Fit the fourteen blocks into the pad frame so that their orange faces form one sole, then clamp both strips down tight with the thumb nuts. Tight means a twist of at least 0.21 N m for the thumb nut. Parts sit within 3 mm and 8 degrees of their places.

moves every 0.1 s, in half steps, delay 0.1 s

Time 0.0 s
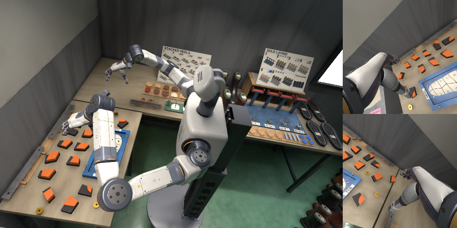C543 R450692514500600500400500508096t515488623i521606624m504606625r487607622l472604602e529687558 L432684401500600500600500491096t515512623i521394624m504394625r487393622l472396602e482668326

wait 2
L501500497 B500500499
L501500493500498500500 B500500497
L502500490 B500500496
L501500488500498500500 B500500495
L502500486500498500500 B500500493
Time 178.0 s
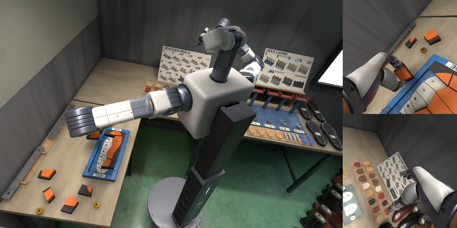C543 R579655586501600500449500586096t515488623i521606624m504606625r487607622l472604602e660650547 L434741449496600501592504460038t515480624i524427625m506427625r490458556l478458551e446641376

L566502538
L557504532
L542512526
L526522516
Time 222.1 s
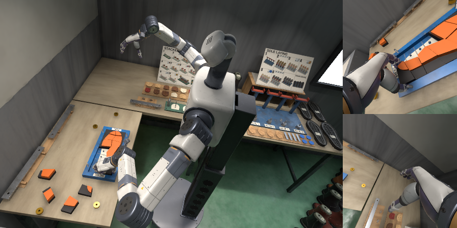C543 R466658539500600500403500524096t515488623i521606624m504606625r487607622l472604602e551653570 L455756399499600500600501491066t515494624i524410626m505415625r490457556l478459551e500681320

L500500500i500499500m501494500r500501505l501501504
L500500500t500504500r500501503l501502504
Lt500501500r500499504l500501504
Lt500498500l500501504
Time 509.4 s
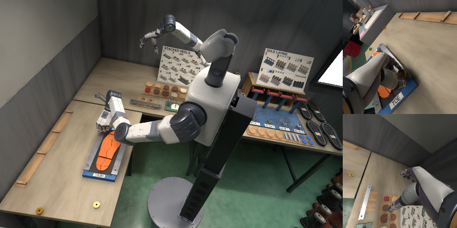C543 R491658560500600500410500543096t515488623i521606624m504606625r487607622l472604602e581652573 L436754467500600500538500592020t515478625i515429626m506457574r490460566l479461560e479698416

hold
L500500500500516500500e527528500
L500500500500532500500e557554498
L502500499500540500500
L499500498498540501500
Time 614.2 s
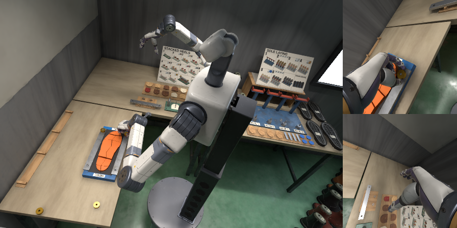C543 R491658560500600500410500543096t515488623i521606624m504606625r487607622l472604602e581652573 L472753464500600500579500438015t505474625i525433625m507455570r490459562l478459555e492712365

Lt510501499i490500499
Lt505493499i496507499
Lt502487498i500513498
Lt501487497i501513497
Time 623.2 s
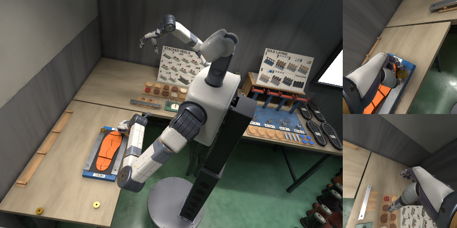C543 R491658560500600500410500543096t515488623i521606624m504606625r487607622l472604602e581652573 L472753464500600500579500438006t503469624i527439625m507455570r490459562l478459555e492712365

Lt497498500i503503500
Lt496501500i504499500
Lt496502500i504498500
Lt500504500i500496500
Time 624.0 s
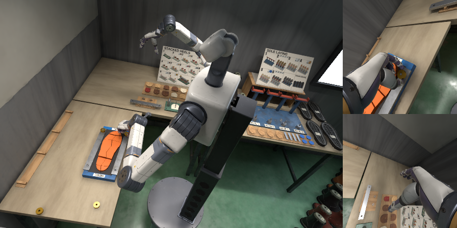C543 R491658560500600500410500543096t515488623i521606624m504606625r487607622l472604602e581652573 L472753464500600500579500438018t510477625i520431625m507455570r490459562l478459555e492712365

Lt505494499i496507499
Lt502487498i500513498
Lt501487497i501513497
Lt498488498i502513497
Lt497488497i503513496
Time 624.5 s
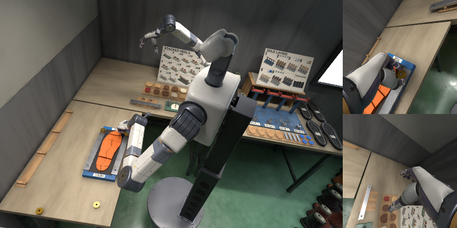C543 R491658560500600500410500543096t515488623i521606624m504606625r487607622l472604602e581652573 L472753464500600500579500438013t514473624i515435625m507455570r490459562l478459555e492712365

Lt497487497i504513496
Lt497486497i505513496
Lt497485497i505514496
Lt497484498i503514496
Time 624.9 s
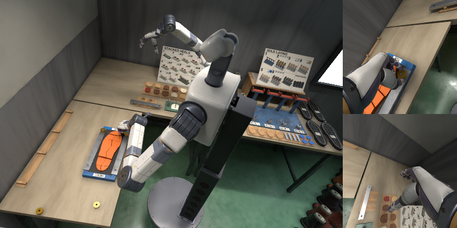C543 R491658560500600500410500543096t515488623i521606624m504606625r487607622l472604602e581652573 L472753464500600500579500438012t509472624i521436625m507455570r490459562l478459555e492712365

Li501515496
Lt501484498i500515496
Lt502485498
Lt496499500i503501500
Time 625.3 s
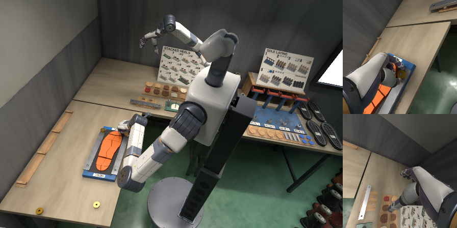C543 R491658560500600500410500543096t515488623i521606624m504606625r487607622l472604602e581652573 L472753464500600500579500438005t502468624i529441625m507455570r490459562l478459555e492712365

Lt495502500i504498500
Lt498503500i502497500
Lt504506500i497494500
Lt511508500i489492500
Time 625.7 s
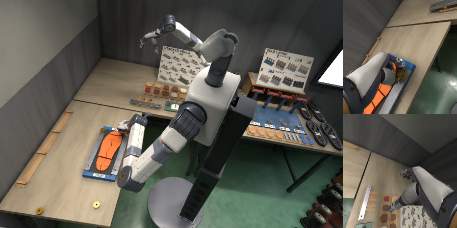C543 R491658560500600500410500543096t515488623i521606624m504606625r487607622l472604602e581652573 L472753464500600500579500438007t497469624i532439625m507455570r490459562l478459555e492712365

Lt515508500i486493500
Lt512503500i488497500
Lt507496499i494504499
Lt503489498i499511498
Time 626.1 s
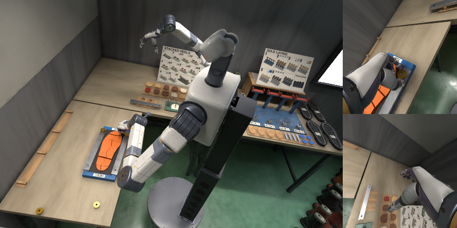C543 R491658560500600500410500543096t515488623i521606624m504606625r487607622l472604602e581652573 L472753464500600500579500438018t513477625i516431625m507455570r490459562l478459555e492712365

Lt502486497i501514497
Lt499488498i502513497
Lt498488498
Lt497487497i503513496
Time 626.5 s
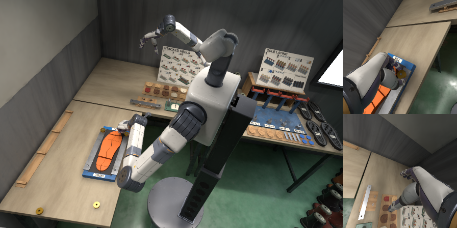C543 R491658560500600500410500543096t515488623i521606624m504606625r487607622l472604602e581652573 L472753464500600500578500438013t514473624i516435625m507455570r490459562l478459555e492712365

Lt496486497i504513496
Lt496486497i505514496
Lt497485497i504515496
Lt498484498i503515496
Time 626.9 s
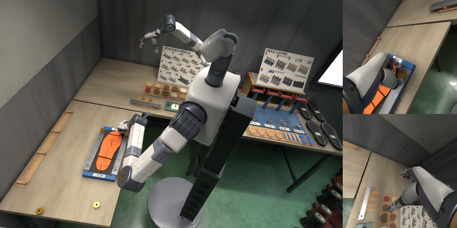C543 R491658560500600500410500543096t515488623i521606624m504606625r487607622l472604602e581652573 L472753464500600500579500438011t508472624i522436625m507455570r490459562l478459555e492712365

Lt500484498i501515496
Lt502484498i499515496
Lt497497500i503503500
Lt496501500i504499500
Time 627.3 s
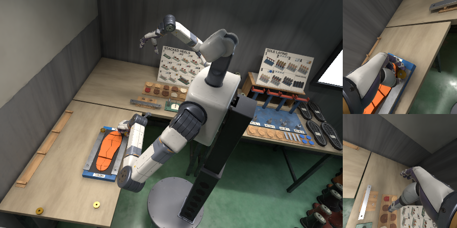C543 R491658560500600500410500543096t515488623i521606624m504606625r487607622l472604602e581652573 L472753464500600500579500438005t501468624i529441625m507455570r490459562l478459555e492712365

Lt496502500i503498500
L500502500t501504500i499495500
Lt508507500i492493500
Lt514508500i486492500
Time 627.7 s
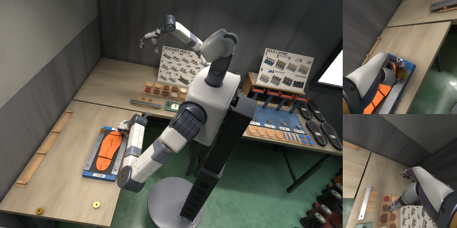C543 R491658560500600500410500543096t515488623i521606624m504606625r487607622l472604602e581652573 L472753464500600500579500438010t499471625i531437625m507455570r490459562l478459555e492712365

L500500500t514506500i486495500
Lt509500499i491501499
Lt504492498i497509498
Lt502486498i501514498
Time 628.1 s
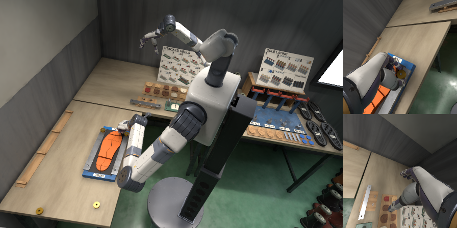C543 R491658560500600500410500543096t515488623i521606624m504606625r487607622l472604602e581652573 L472753464500600500579500438018t514477625i516431625m507455570r490459562l478459555e492712365

Lt499487498i502514497
Lt498487498
Lt498487497i503513496
Lt497487497i504514496
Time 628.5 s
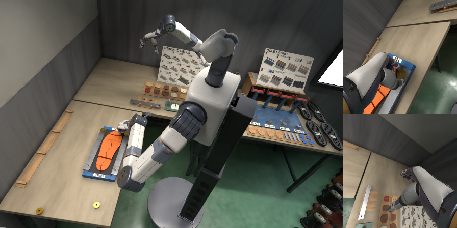C543 R491658560500600500410500543096t515488623i521606624m504606625r487607622l472604602e581652573 L472753464500600500578500438014t513474625i516435625m507455570r490459562l478459555e492712365

Lt497486497i505514496
Lt497485497i505515496
Lt497484498
Lt499483498i501516496
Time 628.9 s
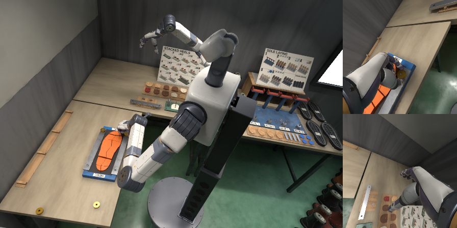C543 R491658560500600500410500543096t515488623i521606624m504606625r487607622l472604602e581652573 L472753464500600500579500438010t506472624i525437625m507455570r490459562l478459555e492712365

hold
Lt497496500i503504500
Lt497500500i504501499
Lt496501500i505499499
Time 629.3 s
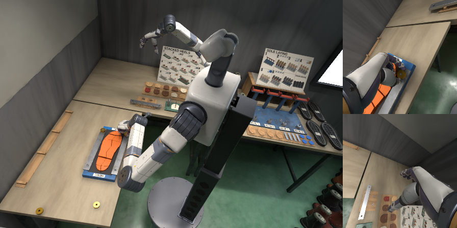C543 R491658560500600500410500543096t515488623i521606624m504606625r487607622l472604602e581652573 L472753464500600500579500438006t500468625i529440626m507455570r490459562l478459555e492712365

Lt498503500i501497500
Lt505506500i495494500
Lt512508500i488493500
Lt515507500i485494500
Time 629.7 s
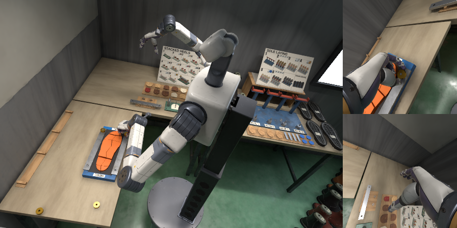C543 R491658560500600500410500543096t515488623i521606624m504606625r487607622l472604602e581652573 L472753464500600500579500438014t504474625i526434625m507455570r490459562l478459555e492712365

Lt511502500i489498500
Lt506495499i495505499
Lt503488498i500512498
Lt501486497i501514497
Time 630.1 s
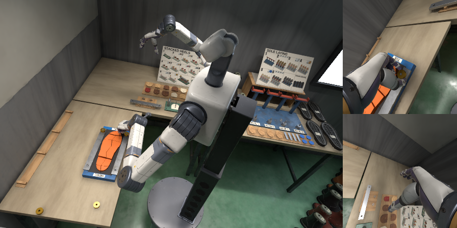C543 R491658560500600500410500543096t515488623i521606624m504606625r487607622l472604602e581652573 L472753464500600500579500438014t515474624i515434625m507455570r490459562l478459555e492712365

Lt498487497i502514497
Li503513496
Lt497487497i504513496
Lt497486497i504514496
Lt497485497i504514496
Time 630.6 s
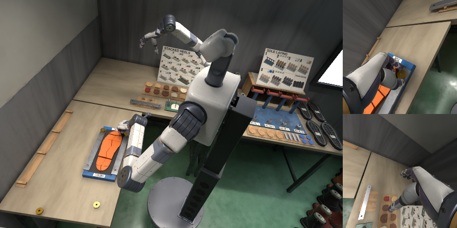C543 R491659560500600500410500543096t515488623i521606624m504606625r487607622l472604602e581652573 L472753464500600500579500438013t511473624i518435625m507455570r490459562l478459555e492712365

Lt498484498i504514496
Lt499484498i503515496
Lt501484498i501515496
hold
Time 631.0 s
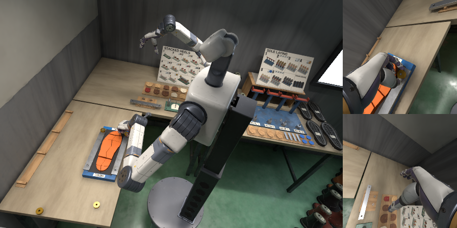C543 R491658560500600500410500543096t515488623i521606624m504606625r487607622l472604602e581652573 L472753464500600500579500438006t503469624i527439625m507455570r490459562l478459555e492712365

Lt497499500i502501500
Lt496502500i504498500
Lt497503500i503497500
Lt502506500i498495500
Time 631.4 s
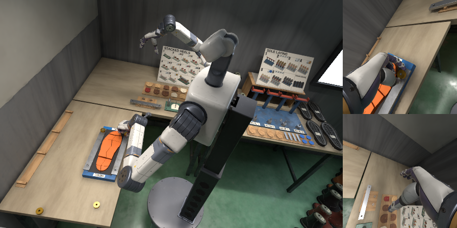C543 R491658560500600500410500543096t515488623i521606624m504606625r487607622l472604602e581652573 L472753464500600500579500438006t498468624i531440625m507455570r490459562l478459555e492712365

Lt509508500i491493500
Lt514508500i486493500
Lt513504500i487497500
Lt508498499i493503499
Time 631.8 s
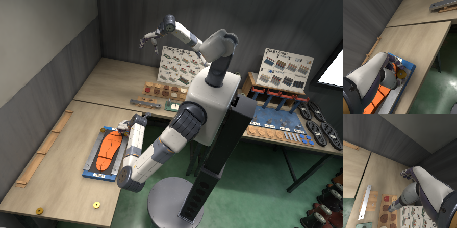C543 R491658560500600500410500543096t515488623i521606624m504606625r487607622l472604602e581652573 L472753464500600500579500438018t509476624i520432625m507455570r490459562l478459555e492712365

Lt504491498i498510498
Lt502487498i501513497
Lt499488498i502513497
Lt498488498
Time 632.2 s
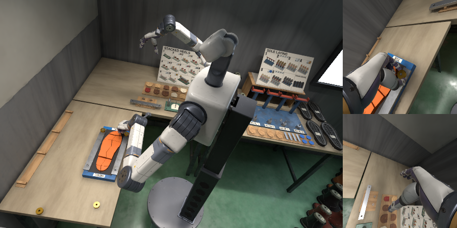C543 R491658560500600500410500543096t515488623i521606624m504606625r487607622l472604602e581652573 L472753464500600500579500438013t514473624i515435625m507455570r490459562l478459555e492712365

Lt497488498i503512497
Lt497487498i504513497
Lt497486497i505514496
Lt497485497i504514496
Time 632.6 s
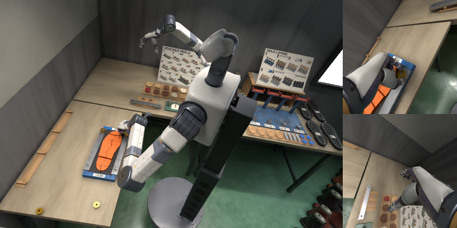C543 R491658560500600500410500543096t515488623i521606624m504606625r487607622l472604602e581652573 L472753464500600500579500438011t509472624i520436625m507455570r490459562l478459555e492712365

Lt498485498i503515496
Lt500485498i501515496
Lt502485498
Lt497498500i502502500
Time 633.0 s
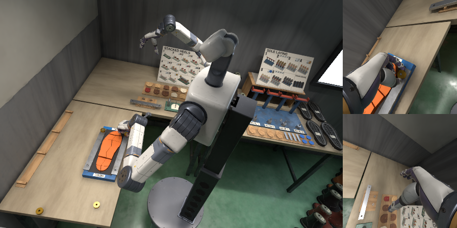C543 R491658560500600500410500543096t515488623i521606624m504606625r487607622l472604602e581652573 L472753464500600500579500438004t502467624i528441625m507455570r490459562l478459555e492712365

Lt496501500i504499500
Lt496502500i505499500
Lt500504500i501496500
Lt506507500i493493500
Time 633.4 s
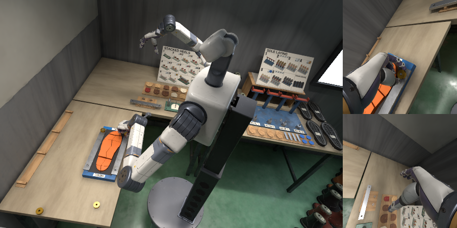C543 R491658560500600500410500543096t515488623i521606624m504606625r487607622l472604602e581652573 L472753464500600500579500438007t498470624i532439625m507455570r490459562l478459555e492712365

Lt513508500i487492500
Lt515507500i486494500
Lt511501499i491500499
Lt505493499i496507499
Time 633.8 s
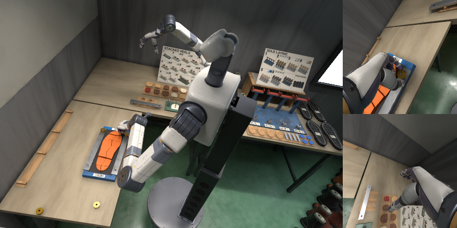C543 R491658560500600500410500543096t515488623i521606624m504606625r487607622l472604602e581652573 L472753464500600500579500438019t512477625i518431625m507455570r490459562l478459555e492712365

Lt502487498i500513498
Lt501487498i501513497
Lt498488498i502513497
Lt497488498i503513497
Lt496488497i504513496
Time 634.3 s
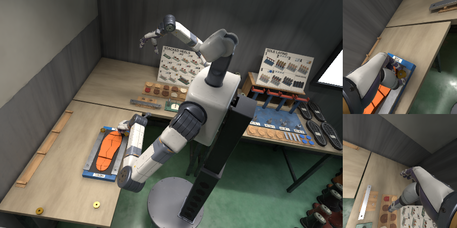C543 R491658560500600500410500543096t515488623i521606624m504606625r487607622l472604602e581652573 L472753464500600500579500438012t514473624i516435625m507455570r490459562l478459555e492712365

Lt496487497i504513496
Lt496486497i504514496
Lt498485498i504514496
Lt499484498i503515496
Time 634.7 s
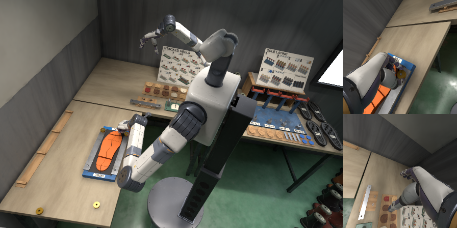C543 R491658560500600500410500543096t515488623i521606624m504606625r487607622l472604602e581652573 L472753464500600500579500438010t507471624i522437625m507455570r490459562l478459555e492712365

Lt500484498
Li498514496
Lt496500500i503501500
Lt495502500i504498500
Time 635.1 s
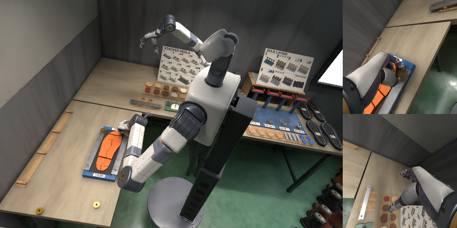C543 R491658560500600500410500543096t515488623i521606624m504606625r487607622l472604602e581652573 L472753464500600500579500438003t500467624i529441625m507455570r490459562l478459555e492712365

Lt498504500i502496500
Lt504506500i497494500
Lt511508500i489492500
Lt515507500i486493500
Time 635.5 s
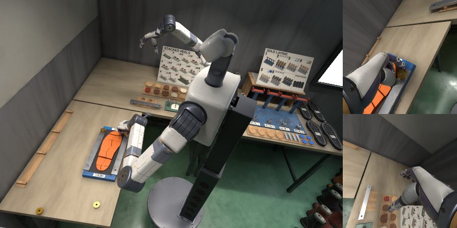C543 R491658560500600500410500543096t515488623i521606624m504606625r487607622l472604602e581652573 L472753464500600500579500438011t500472624i529436625m507455570r490459562l478459555e492712365

Lt512503500i488497500
Lt507497499i494504499
Lt503490498i499511498
Lt502486497i501514497
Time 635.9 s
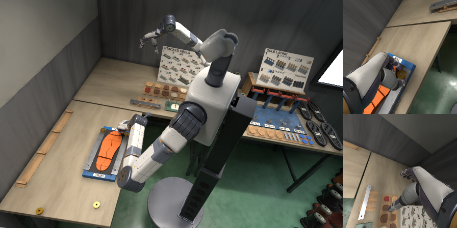C543 R491658560500600500410500543096t515488623i521606624m504606625r487607622l472604602e581652573 L472753464500600500579500438017t514476624i516432625m507455570r490459562l478459555e492712365

Lt499488498i502513497
Lt498488498
Lt497488498i503513497
Lt496487497i504513496
Lt496486497i505514496
